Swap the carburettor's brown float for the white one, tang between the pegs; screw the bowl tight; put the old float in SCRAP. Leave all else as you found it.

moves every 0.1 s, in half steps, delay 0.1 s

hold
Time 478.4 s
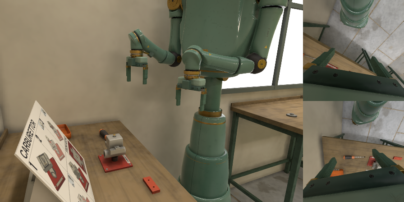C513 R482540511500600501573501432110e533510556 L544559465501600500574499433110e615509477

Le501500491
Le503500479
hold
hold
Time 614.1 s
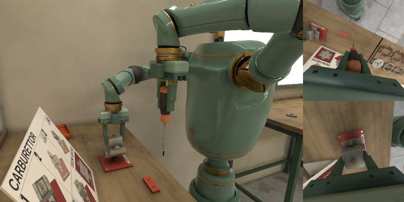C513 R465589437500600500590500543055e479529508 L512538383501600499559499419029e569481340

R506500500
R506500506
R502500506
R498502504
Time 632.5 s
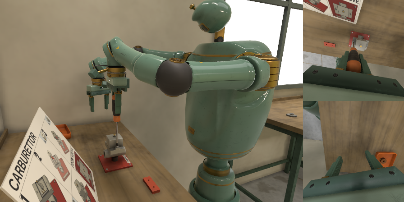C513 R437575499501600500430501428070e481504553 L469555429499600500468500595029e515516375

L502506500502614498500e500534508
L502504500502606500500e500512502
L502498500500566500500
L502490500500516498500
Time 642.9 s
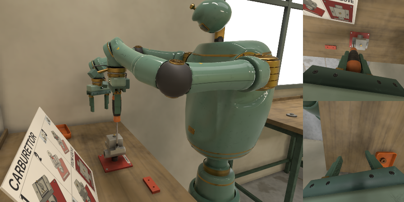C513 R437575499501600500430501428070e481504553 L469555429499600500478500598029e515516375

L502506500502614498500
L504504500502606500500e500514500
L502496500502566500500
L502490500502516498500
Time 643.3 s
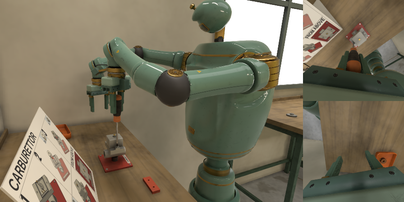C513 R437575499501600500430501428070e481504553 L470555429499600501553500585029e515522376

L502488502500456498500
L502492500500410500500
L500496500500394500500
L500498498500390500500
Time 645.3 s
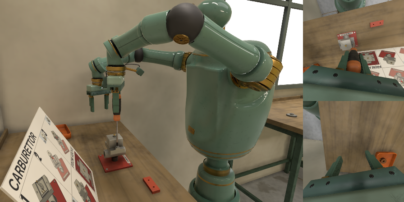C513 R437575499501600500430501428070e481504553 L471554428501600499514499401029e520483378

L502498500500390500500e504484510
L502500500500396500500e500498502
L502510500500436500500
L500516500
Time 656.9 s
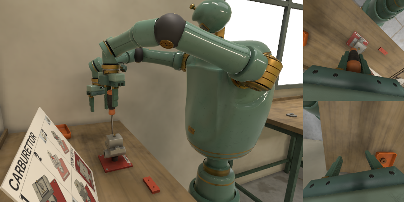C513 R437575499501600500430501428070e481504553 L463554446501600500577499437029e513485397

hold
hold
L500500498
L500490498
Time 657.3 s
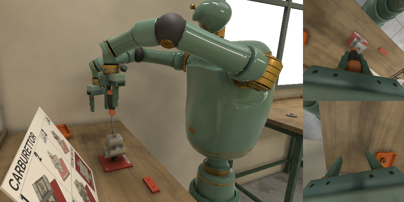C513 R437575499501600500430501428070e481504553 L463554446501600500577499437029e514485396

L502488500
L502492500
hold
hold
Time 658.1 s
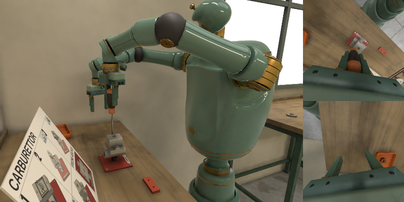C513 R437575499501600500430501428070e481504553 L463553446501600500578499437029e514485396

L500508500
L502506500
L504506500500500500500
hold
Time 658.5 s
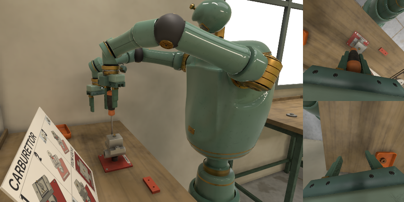C513 R437575499501600500430501428070e481504553 L463554446500600500578500437029e513485396

L502506500
hold
hold
hold
L502504500500548498500
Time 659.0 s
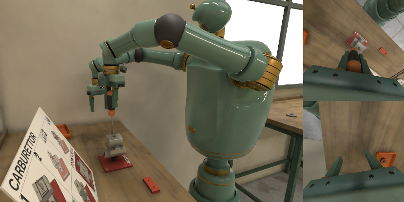C513 R437575499501600500430501428070e481504553 L463554446500600500578500437029e513486396

L502504500500596498500
L502504498500610498500
L502504498500612498500
L500504498500612498500
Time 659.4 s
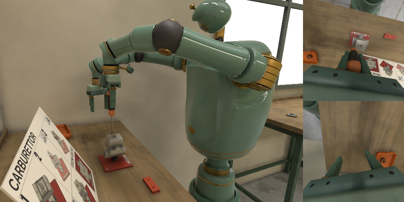C513 R437575499501600500430501428070e481504553 L463554446501600499532499405029e512491394

L500504500500612498500
L500504500500612500500
L500504500500612500500
L500504498502612500500
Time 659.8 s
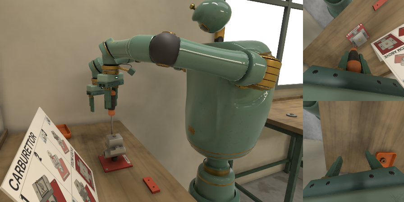C513 R437575499501600500430501428070e481504553 L462554445500600498449499414029e510499392

L500504500502612500500
L500504500500612500500
L500504502500612500500
L500504500502612500500
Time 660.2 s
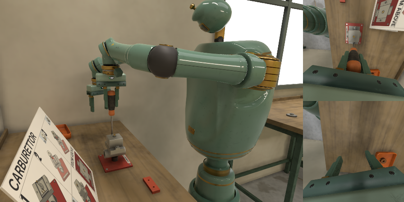C513 R437575499501600500430501428070e481504553 L462554445499600498400499493029e509509392

L502504500502612500500
L502504502502612500500
L502504502500614500500
L502504502500614498500
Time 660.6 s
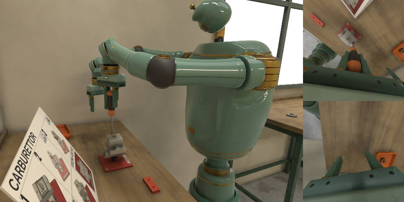C513 R437575499501600500430501428070e481504553 L461554445499600499422499562029e509514393

L502504500502612498500
L502504500502612498500
L502504500502612498500e502522506
L502504500502612498500e502510500
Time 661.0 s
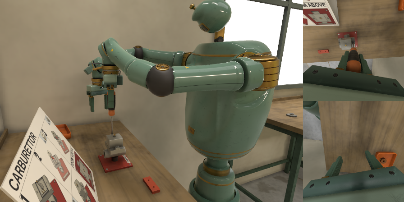C513 R437575499501600500430501428070e481504553 L461555446499600500496500600029e509521395

L502502500502604498500e500502498
L502494502500566498500
L502486500500516500500
L502486500502456500500
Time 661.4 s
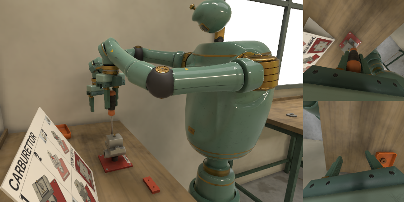C513 R437575499501600500430501428070e481504553 L461554447500600500562500579029e509521396

L502494500502410500500
L500498500500392500500
L500500500500390500500
L500498498500390500500e502474494
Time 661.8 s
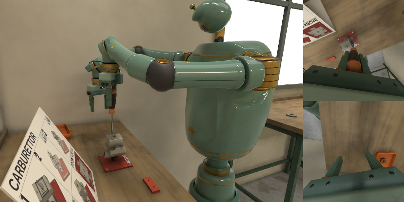C513 R437575499501600500430501428070e481504553 L461553447499600501511499599029e509515394

L502498498500390500500
L502498500500390500500
L502498500500390500500
L502498498500390500500
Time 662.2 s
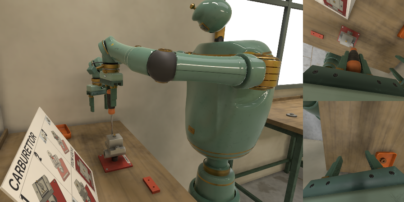C513 R437575499501600500430501428070e481504553 L461553446499600500432499573029e509508392

L502498498500388500500
L502498500500390500500
L502498500500390500500
L502498500500390500500
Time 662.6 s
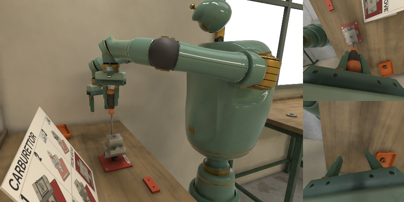C513 R437575499501600500430501428070e481504553 L462553445499600499400499497029e510500392

L502498500500390500500
L502498500502390500500
L502496500502390500500
L502496500500388500500
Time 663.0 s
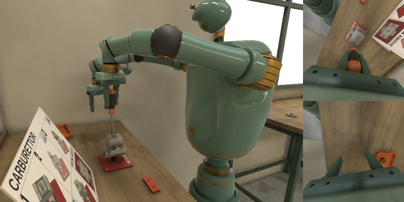C513 R437575499501600500430501428070e481504553 L462553445500600499437499422029e512493393

L502498500500388500500
L502498502500390500500
L502498500500390500500e504482510
L500498500500390500500e502496502
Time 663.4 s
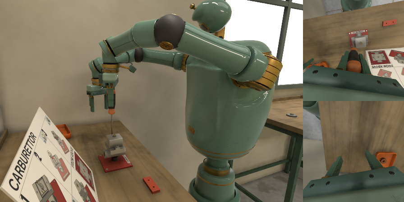C513 R437575499501600500430501428070e481504553 L463553446501600500518499402029e514485396

L502500500500398500500e500500500
L502508500500438500500e498508496
L502514500e492520494
L502510500500498500500
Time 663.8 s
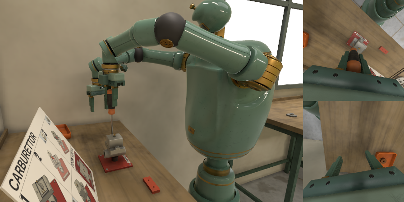C513 R437575499501600500430501428070e481504553 L463554446501600500577499436029e513487396

hold
hold
L502504500500548500500
L502506500500596500500
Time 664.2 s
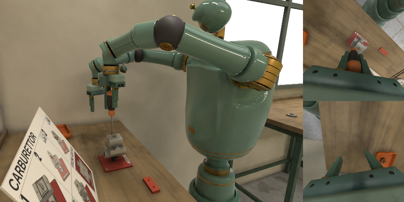C513 R437575499501600500430501428070e481504553 L463555446501600500577500437029e513487396

L500506498500610498500
L500506498500612498500
L500504500500614500500
L500504500500614500500
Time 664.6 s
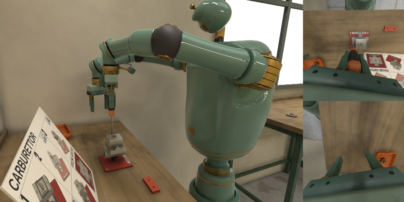C513 R437575499501600500430501428070e481504553 L463555446501600499511499401029e511494393

L500504500500614500500
L500506500502612500500
L500506500502612500500
L500504500500614500500
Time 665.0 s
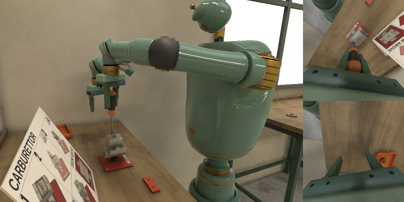C513 R437575499501600500430501428070e481504553 L462555445500600499432499427029e510502392

L500504500500614500500
L500504500502614500500
L502506500502612500500
L502506502500612500500
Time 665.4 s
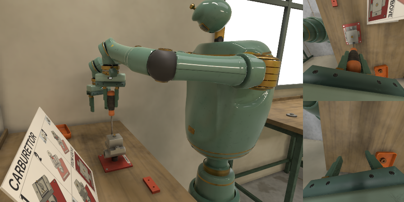C513 R437575499501600500430501428070e481504553 L461555445499600499400499504029e509510392

L500504502500614500500
L500504502500614498500
L502504500502614500500
L504504500502614500500
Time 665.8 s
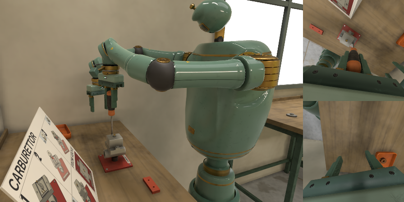C513 R437575499501600500430501428070e481504553 L461555446499600499437500578029e509516394

L502504500502614500500
L502504502500614498500e500516508
L502506502500612498500e500502500
L502504500500604498500
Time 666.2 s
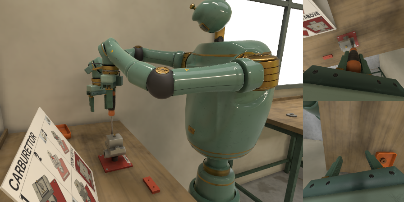C513 R437575499501600500430501428070e481504553 L461555446499600500518500598029e509522396

L502496500502566498500
L502488500502516498500
L502488500500458500500
L502494500500412500500
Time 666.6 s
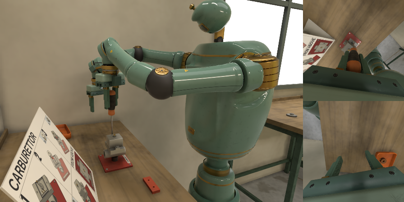C513 R436575499501600500430501428070e481504553 L461554447500600501561499579029e509522396

L500496500500394500500
L500498500500390500500
L500498498500388500500
L502496498500390500500e502474494
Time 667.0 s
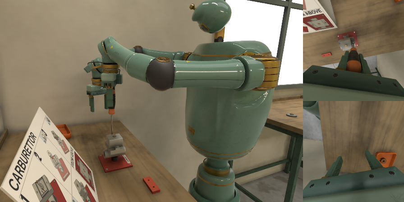C513 R437575499501600500430501428070e481504553 L461553446500600500490499599029e509514394

L502496500500390500500
L502500500500390500500
L500498500500390500500
L500498500500388500500
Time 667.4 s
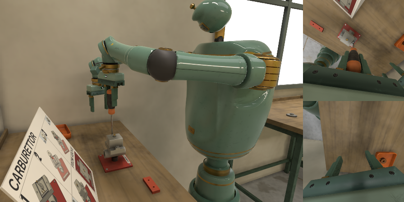C513 R437575499501600500430501428070e481504553 L461553445499600500418499558029e509507392

L502498500500388500500
L502496498500390500500
L502496498500390500500
L502498500500390500500
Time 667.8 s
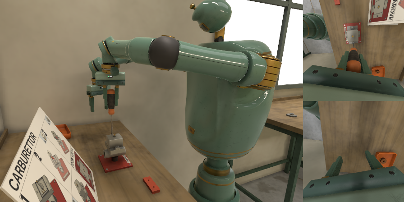C513 R437575499501600500430501428070e481504553 L462553445500600499403499476029e510499392

L504498500500390500500
L502498500500390500500
L502498500500390500500
L502498502500390500500
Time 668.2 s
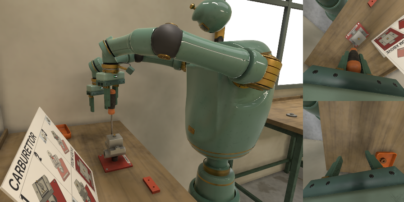C513 R437575499501600500430501428070e481504553 L462553445500600499455499411029e512492394

L502498502500390500500
L502498500500388500500
L502498500500390500500e504492502
L502500500500398500500e500504496
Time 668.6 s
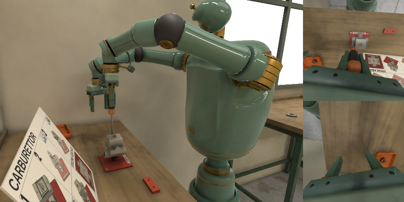C513 R437575499501600500430501428070e481504553 L463553446501600499538499408029e514485397

L500508500502436500500
L502514500500478502500
hold
hold
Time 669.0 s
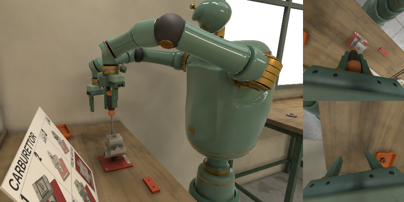C513 R437575499501600500430501428070e481504553 L463555446500600500578500437029e514485396

hold
L500506500500548498500
L502506500500596498500
L502506498500612500500
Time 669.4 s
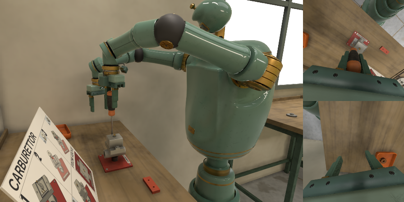C513 R437575499501600500430501428070e481504553 L463555446501600500568500427029e513487396

L502506498500614500500
L500506498500614498500
L500506500500614498500
L500506500500612500500
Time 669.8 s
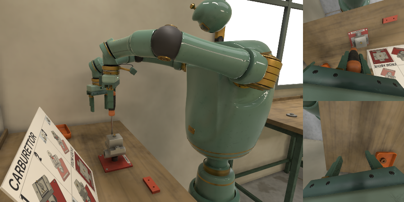C513 R437575499501600500430501428070e481504553 L463555445500600499489499401029e511495393

L500506500500614500500
L500506500500614500500
L500506500500612500500
L500506500502614500500
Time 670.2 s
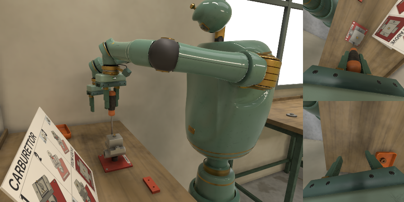C513 R437575499501600500430501428070e481504553 L462555445500600498418499443029e510503392

L500506500502614500500
L500506500502614500500
L500506500500614500500
L500506502500612500500
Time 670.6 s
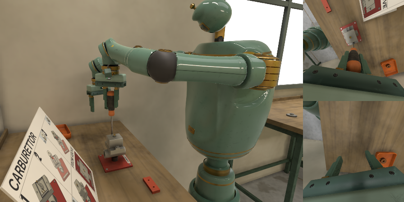C513 R437575499501600500430501428070e481504553 L461555445499600499403499525029e509510392

L502506502502612500500
L502506502502614500500
L502506502502614500500e500544510
L502506500502614498500
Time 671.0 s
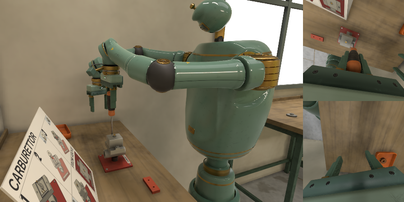C513 R437575499501600500430501428070e481504553 L461555446499600499455500589029e509517394

L502506500502614498500e500528508
L502506500502614500500e502514500
L504506500502606500500e500504498
L502498500500566498500
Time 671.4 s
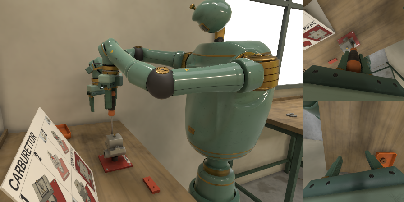C513 R437575499501600500430501428070e481504553 L461555446499600501538500592029e509522396

L502490502500516498500
L502488500500458498500
L502492498500410500500
L502496500500392500500
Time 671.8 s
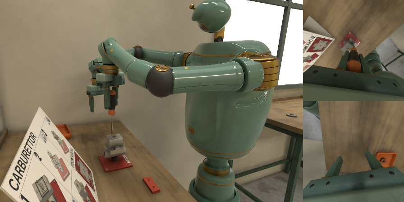C513 R437575499501600500430501428070e481504553 L461554447500600501550500586029e509519395

L500498500500390500500
L498498498500390500500e502472492
L500498498500390500500
L502498500500390500500
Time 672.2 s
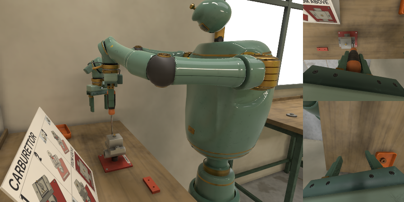C513 R437575499501600500430501428070e481504553 L461554446499600500469500595029e509512393

L502498500500390500500
L502498500500390500500
L502498500500388500500
L502498498500388500500
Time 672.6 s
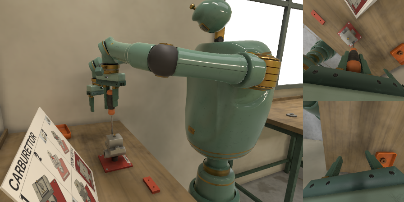C513 R437575499501600500430501428070e481504553 L461554445499600500408499539029e510504392

L502498498500390500500
L502498500500390500500
L502498500500390500500
L502498500500390500500
